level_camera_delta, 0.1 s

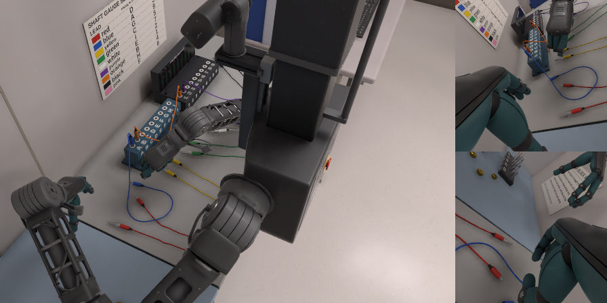R -201 1022 784, -39 92 9, -66 -20 -73, 12, tips 17 28 107, 18 66 108, 6 43 74, -10 40 66. L -350 922 589, 0 100 0, -10 0 -100, 96, tips 15 12 123, 21 -106 124, 4 -106 125, -13 -107 122. Base. Camera 1148, 3 76 65, 100 -3 0

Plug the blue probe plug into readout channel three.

R498497507515487513499t500500500m500500501r500500500 L500500500
